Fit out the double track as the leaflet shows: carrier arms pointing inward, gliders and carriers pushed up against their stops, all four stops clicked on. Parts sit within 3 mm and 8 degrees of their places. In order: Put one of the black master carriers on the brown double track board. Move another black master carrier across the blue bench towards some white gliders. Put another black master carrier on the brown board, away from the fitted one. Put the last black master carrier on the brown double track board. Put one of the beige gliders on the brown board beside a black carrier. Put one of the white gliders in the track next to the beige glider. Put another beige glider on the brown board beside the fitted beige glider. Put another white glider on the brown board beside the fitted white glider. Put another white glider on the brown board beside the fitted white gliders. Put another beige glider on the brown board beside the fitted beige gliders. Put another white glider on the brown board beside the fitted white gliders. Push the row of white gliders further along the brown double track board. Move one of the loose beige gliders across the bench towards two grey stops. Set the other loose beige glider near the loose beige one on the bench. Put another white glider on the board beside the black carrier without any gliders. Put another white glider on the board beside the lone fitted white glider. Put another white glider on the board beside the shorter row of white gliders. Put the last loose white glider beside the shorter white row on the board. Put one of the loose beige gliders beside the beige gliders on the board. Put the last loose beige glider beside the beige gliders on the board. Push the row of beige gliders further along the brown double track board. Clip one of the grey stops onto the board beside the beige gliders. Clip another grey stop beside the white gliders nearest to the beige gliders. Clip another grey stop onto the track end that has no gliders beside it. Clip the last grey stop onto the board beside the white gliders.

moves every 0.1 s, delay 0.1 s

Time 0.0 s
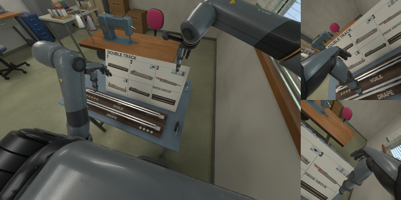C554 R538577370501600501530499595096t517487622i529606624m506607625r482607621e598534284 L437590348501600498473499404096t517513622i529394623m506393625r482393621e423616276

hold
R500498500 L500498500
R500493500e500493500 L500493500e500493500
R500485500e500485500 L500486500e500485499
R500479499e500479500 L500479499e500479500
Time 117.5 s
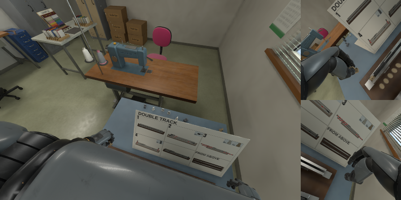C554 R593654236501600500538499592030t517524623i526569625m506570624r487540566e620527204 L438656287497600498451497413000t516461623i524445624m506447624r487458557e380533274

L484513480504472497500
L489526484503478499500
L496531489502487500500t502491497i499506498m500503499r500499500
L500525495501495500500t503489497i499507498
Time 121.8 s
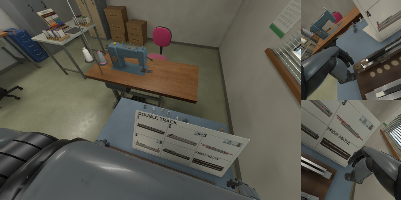C554 R593654235501600500538499592030t517524623i526569625m506570624r487540566e620527204 L428671280501600500476500403029t516476624i526431625m506431624r487460567e376550266

L502505510
L502503506
hold
hold
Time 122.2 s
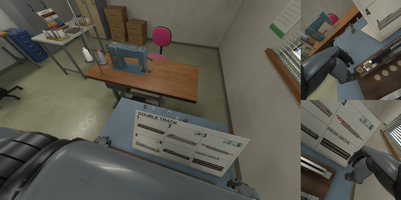C554 R592654235501600500538499592030t517524623i526569625m506570624r487540566e620527204 L429673285501600499472499404029t516476624i526431625m506431624r487460567e376551267

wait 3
L502500500
L504500499
L506500499
L506501499
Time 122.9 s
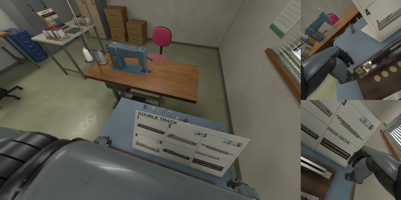C554 R593654235501600500538499592030t517524623i526569625m506570624r487540566e620527204 L430673285501600499472499404029t516476624i526431625m506431624r487460567e376552267

L506501499
L506501499
L506501498
L505500498
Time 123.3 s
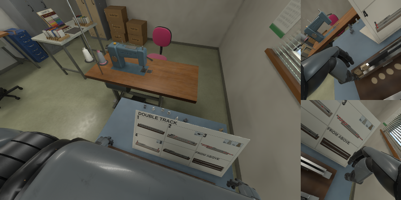C554 R593654235501600500538499592030t517524623i526569625m506570624r487540566e620527204 L433674285501600499472499404029t516476624i526431625m506431624r487460567e376554266

L505500498
L506501498
L506501498
L505500498
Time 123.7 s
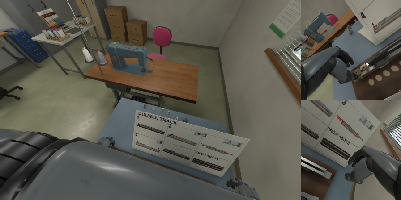C554 R593654235501600500538499592030t517524623i526569625m506570624r487540566e620527204 L435674284501600499472499404029t516476624i526431625m506431624r487460567e376555265

L505500498
L506500498
L505500498
L503500498
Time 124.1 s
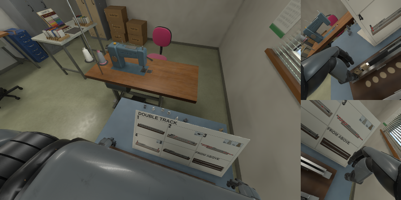C554 R593654235501600500538499592030t517524623i526569625m506570624r487540566e620527204 L437674283501600499472499404029t516476624i526431625m506431624r487460567e376557264

Lt501500500
Lt502500500
hold
L501498500t503500500
L499489500
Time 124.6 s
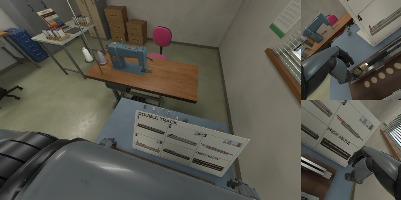C554 R593654235501600500538499592030t517524623i526569625m506570624r487540566e621527204 L438674283501600499472499404028t515476623i526431625m506431624r487460567e376557264

L497478503500501500500
L496466513499503501500
L497460526497506502500t499500500
L503468544495512503500
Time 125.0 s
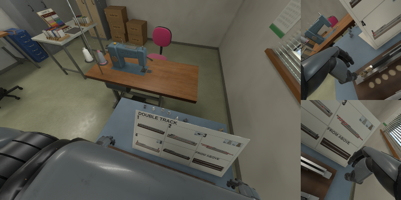C554 R593654236501600500538499592030t517524623i526569625m506570624r487540566e621527204 L436663286500600498469498405028t518476623i526431625m506431624r487460567e378541271

L508480559494516503500
L510489565494515500500
L509494566496511496500
L509498565497508493500
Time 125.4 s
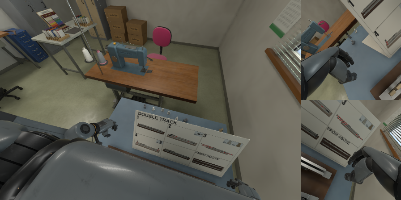C554 R592654235501600500538499592030t517524623i526569625m506570624r487540566e620527204 L439655311497599489450489414028t517476623i526431625m506431624r487460567e380534277

L509500564497505492500
L510501559497503491500
L511501554498502490500
L513502553498501490500
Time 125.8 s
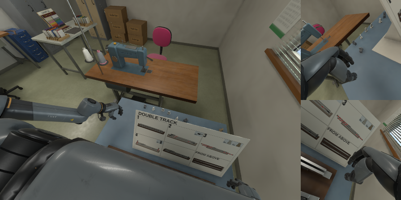C554 R593654236501600500538499592030t517524623i526569625m506570624r487540566e621527204 L444655337508598484443491419028t517476623i526431625m506431624r487460567e381544283

L516503557498500490500
L524502560499499490500e520521538
L536503554500499492500
L548503542501500496500
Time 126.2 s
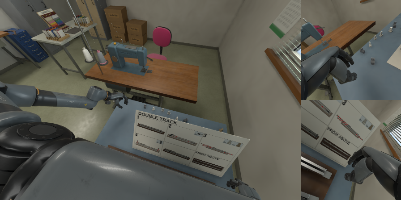C554 R593654236501600500538499592030t517524623i526569625m506570624r487540566e621527204 L451657358521596481442497419028t517476623i526431625m506431624r487460567e387551295

L557502526503499500500
L564500512505499503500
L566501498505499506500
L566501489506500508500
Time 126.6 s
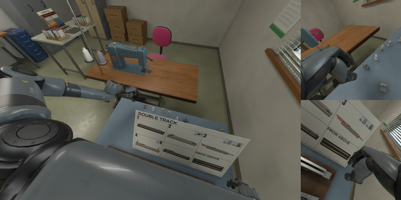C554 R593654235501600500538499592030t517524623i526569625m506570624r487540566e620527203 L474658370523596484442500419028t517476623i526431625m506431624r487460567e399557310

L567502484506500509500
L566501482506499510500e549498530
L565500482506500510500e555495528
L559503484505500509500e556501522
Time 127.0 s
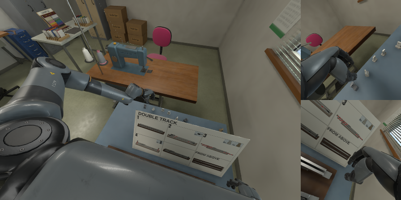C554 R593654235501600500538499592030t517524623i526569625m506570624r487540566e620527204 L503659365511599491442499418028t517476623i526431625m506431624r487460567e417557322

L547512486504500507500e547510513
L530519490503500505500e536517506
L515521495
L504516500
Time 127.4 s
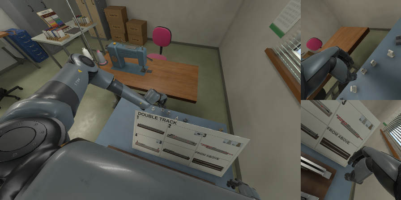C554 R592654236501600500538499592030t517524623i526569625m506570624r487540566e620527204 L522663359500600497442498418028t517476623i526431625m506431624r487460567e437560329

L500508501
L499502500
hold
hold
